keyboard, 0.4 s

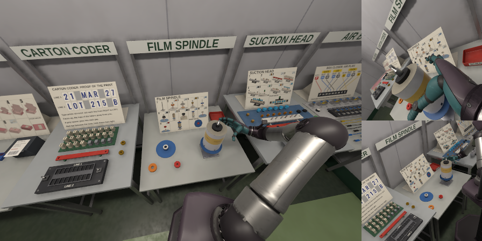R 267 585 452, -94 21 -26, -26 0 97, 96, tips 15 -35 107, 21 129 108, 4 130 109, -13 130 105, -30 124 84. Base. Head 13 48. Camera 827, 0 74 67, 100 0 0

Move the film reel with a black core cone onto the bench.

> a40 s11
